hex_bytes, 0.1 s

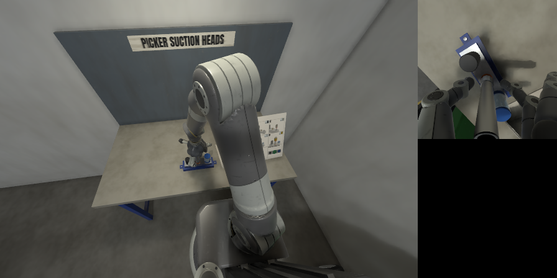R -69 745 436, 0 100 0, 42 0 91, 55, tips 0 -40 176, 30 122 159, 0 38 178, -30 124 157. Base. Head -7 52. Camera 819, 0 78 62, 100 0 0

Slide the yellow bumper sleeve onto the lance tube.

8027FF775800800800A2D800800800800800800800800800800800800800800800800800
